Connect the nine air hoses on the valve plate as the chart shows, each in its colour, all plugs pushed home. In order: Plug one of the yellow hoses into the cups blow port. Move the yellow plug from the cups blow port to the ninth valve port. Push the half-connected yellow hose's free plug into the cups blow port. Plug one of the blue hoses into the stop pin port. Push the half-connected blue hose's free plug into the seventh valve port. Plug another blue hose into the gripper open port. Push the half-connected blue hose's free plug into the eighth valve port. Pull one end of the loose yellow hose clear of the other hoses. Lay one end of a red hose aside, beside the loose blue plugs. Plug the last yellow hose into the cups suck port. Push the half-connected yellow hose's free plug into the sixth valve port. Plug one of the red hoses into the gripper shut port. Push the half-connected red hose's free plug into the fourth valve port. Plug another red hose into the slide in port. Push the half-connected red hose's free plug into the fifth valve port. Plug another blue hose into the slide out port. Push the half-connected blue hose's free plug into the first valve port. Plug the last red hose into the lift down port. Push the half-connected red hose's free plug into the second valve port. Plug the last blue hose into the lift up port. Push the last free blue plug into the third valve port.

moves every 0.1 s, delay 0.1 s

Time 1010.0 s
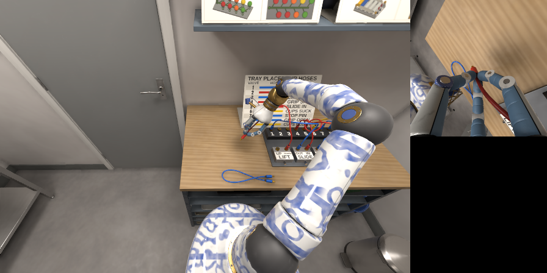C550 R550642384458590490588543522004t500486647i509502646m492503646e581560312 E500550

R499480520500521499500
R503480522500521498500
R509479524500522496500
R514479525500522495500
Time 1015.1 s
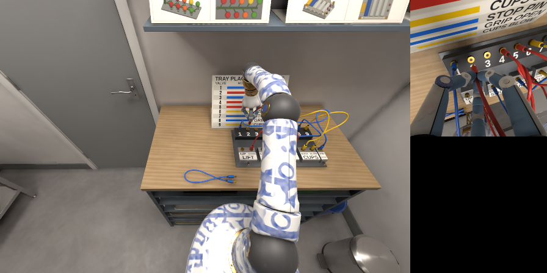C550 R562648410521597489573477436005t500486647i509501646m492503646e550573335 E500550

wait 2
R499509501
R498517503
R498514503
hold
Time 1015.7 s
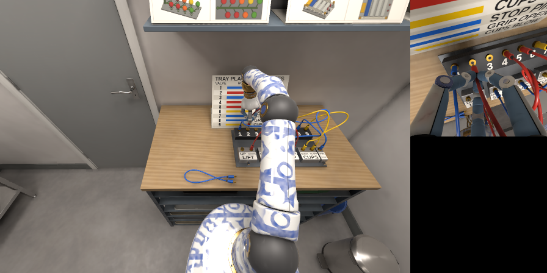C550 R562653410521597489573477436005t500486647i509501646m492503646e550575336 E500550

hold
hold
R500500500
R500502500
R501504499
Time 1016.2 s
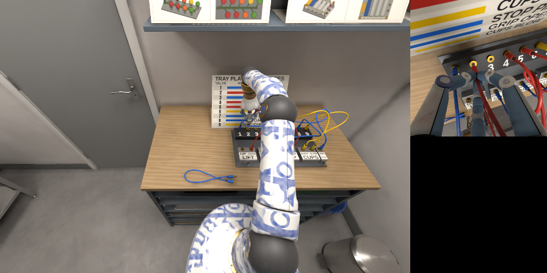C550 R561653410521597489573477436005t500486647i509501646m492503646e550575337 E500550

R501505499
R501504499
R500503499
hold
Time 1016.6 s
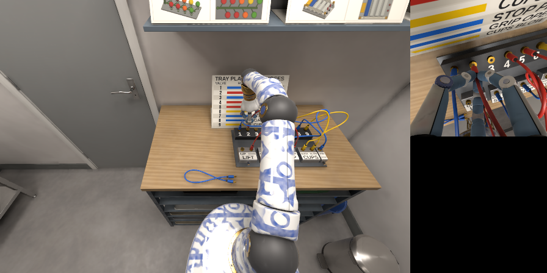C550 R562655410521597489573477436005t500486647i509501646m492503646e550576337 E500550

R500500500
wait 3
R500500499
R500501498
R500502498
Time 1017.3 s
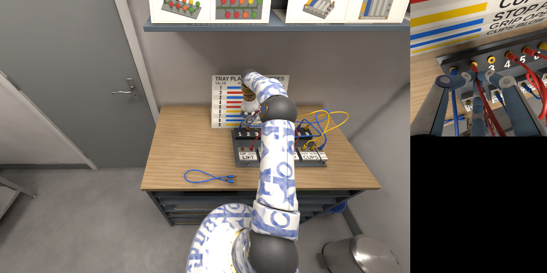C550 R562655410521597489573477436005t500486647i509501646m492503646e550575336 E500550

R500502498
R500502498
R501502499
R501503500
